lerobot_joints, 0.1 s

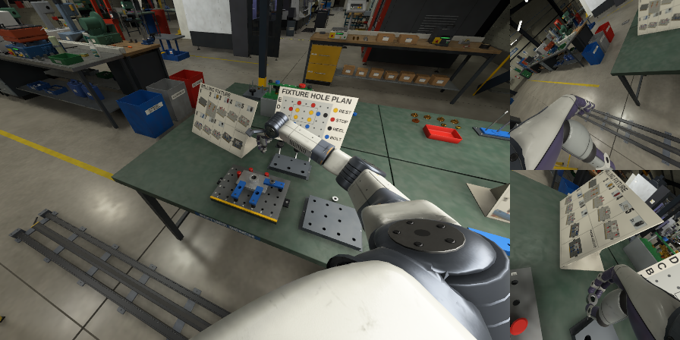R joints 48 45 -42 78 39 -65 33, 680 -373 961, 0 0 -100, 98 -19 0, 16, tips 15 31 124, 24 62 125, 6 62 125, -10 41 57, -21 40 52. L joints -9 75 46 119 80 -94 18, 412 464 1216, 0 0 -100, -100 0 0, 96, tips 15 12 123, 21 -106 124, 4 -106 125, -13 -107 122, -28 -104 102. Torso joints 785. Base. Head -28 47. Camera 121 -38 1497, 61 -32 -73, -47 -88 0
{"right_j1.pos": 47.8, "right_j2.pos": 44.6, "right_j3.pos": -42.4, "right_j4.pos": 77.6, "right_j5.pos": 39.5, "right_j6.pos": -64.7, "right_j7.pos": 32.7, "right_grip.pos": 17, "right_thumb_x.pos": 14.7, "right_thumb_y.pos": 30.7, "right_thumb_z.pos": 124.1, "right_index_x.pos": 24.0, "right_index_y.pos": 62.3, "right_index_z.pos": 125.4, "right_middle_x.pos": 6.0, "right_middle_y.pos": 62.1, "right_middle_z.pos": 125.1, "right_ring_x.pos": -9.6, "right_ring_y.pos": 40.7, "right_ring_z.pos": 57.3, "right_little_x.pos": -21.5, "right_little_y.pos": 40.4, "right_little_z.pos": 52.2, "left_j1.pos": -8.6, "left_j2.pos": 74.5, "left_j3.pos": 45.7, "left_j4.pos": 119.0, "left_j5.pos": 80.1, "left_j6.pos": -94.4, "left_j7.pos": 17.5, "left_grip.pos": 100, "left_thumb_x.pos": 15.0, "left_thumb_y.pos": 12.0, "left_thumb_z.pos": 123.1, "left_index_x.pos": 21.1, "left_index_y.pos": -105.7, "left_index_z.pos": 124.2, "left_middle_x.pos": 4.0, "left_middle_y.pos": -106.2, "left_middle_z.pos": 125.3, "left_ring_x.pos": -12.6, "left_ring_y.pos": -106.9, "left_ring_z.pos": 121.5, "left_little_x.pos": -28.2, "left_little_y.pos": -104.4, "left_little_z.pos": 102.2, "t1.pos": 785.0, "forward.pos": 0.0, "left.pos": 0.0, "turn_left.pos": 0.0, "pan.pos": -27.8, "tilt.pos": 46.6}

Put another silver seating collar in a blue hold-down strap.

{"right_j1.pos": 45.5, "right_j2.pos": 46.0, "right_j3.pos": -42.3, "right_j4.pos": 89.6, "right_j5.pos": 36.9, "right_j6.pos": -71.8, "right_j7.pos": 40.4, "right_grip.pos": 2, "right_thumb_x.pos": 15.2, "right_thumb_y.pos": 43.7, "right_thumb_z.pos": 120.2, "right_index_x.pos": 22.6, "right_index_y.pos": 55.2, "right_index_z.pos": 123.3, "right_middle_x.pos": 5.5, "right_middle_y.pos": 55.9, "right_middle_z.pos": 123.1, "right_ring_x.pos": -9.7, "right_ring_y.pos": 40.9, "right_ring_z.pos": 57.1, "right_little_x.pos": -21.2, "right_little_y.pos": 40.6, "right_little_z.pos": 51.9, "left_j1.pos": -8.6, "left_j2.pos": 74.6, "left_j3.pos": 45.7, "left_j4.pos": 119.0, "left_j5.pos": 80.1, "left_j6.pos": -94.4, "left_j7.pos": 17.5, "left_grip.pos": 100, "left_thumb_x.pos": 15.0, "left_thumb_y.pos": 11.9, "left_thumb_z.pos": 123.1, "left_index_x.pos": 21.1, "left_index_y.pos": -105.6, "left_index_z.pos": 124.2, "left_middle_x.pos": 4.0, "left_middle_y.pos": -106.2, "left_middle_z.pos": 125.3, "left_ring_x.pos": -12.6, "left_ring_y.pos": -106.9, "left_ring_z.pos": 121.5, "left_little_x.pos": -28.2, "left_little_y.pos": -104.4, "left_little_z.pos": 102.2, "t1.pos": 784.9, "forward.pos": 0.2, "left.pos": 0.0, "turn_left.pos": 0.0, "pan.pos": -27.7, "tilt.pos": 46.6}
